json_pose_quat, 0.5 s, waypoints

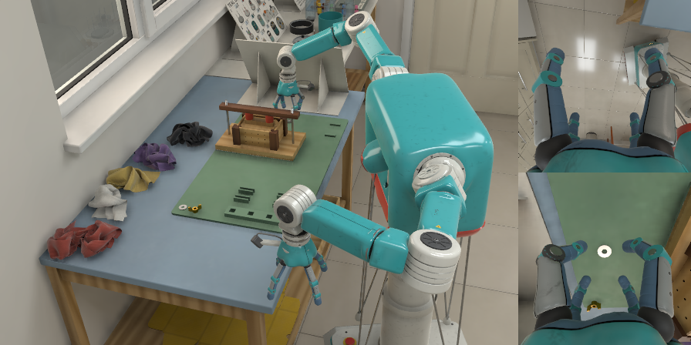R 318 -671 60, 0 1 -100, 92 38 0, 67, tips 0 -40 123, 41 0 123, 0 40 123, -41 0 123. L 384 397 217, 0 0 -100, 51 -86 0, 126, tips 0 73 123, 73 0 123, 0 -73 123, -73 0 123. Base. Camera 460 1419 1224, -1 -82 -57, -100 5 -6
{"right": {"position": [0.318, -0.671, 0.060], "rotation": [0.001, -0.556, -0.831, -0.002], "gripper": 0.067, "thumb": [0.000, -0.040, 0.123], "index": [0.041, 0.000, 0.123], "middle": [0.000, 0.040, 0.123], "ring": [-0.041, 0.000, 0.123]}, "left": {"position": [0.384, 0.397, 0.217], "rotation": [0.001, 0.965, 0.262, -0.001], "gripper": 0.126, "thumb": [0.000, 0.073, 0.123], "index": [0.073, 0.000, 0.123], "middle": [0.000, -0.073, 0.123], "ring": [-0.073, 0.000, 0.123]}, "base": [0.000, 0.000, 0.000]}

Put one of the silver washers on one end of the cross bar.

{"right": {"position": [0.318, -0.672, 0.047], "gripper": 0.068, "middle": [0.000, 0.041, 0.123], "ring": [-0.040, 0.000, 0.123]}, "base": [0.000, 0.000, -0.001]}
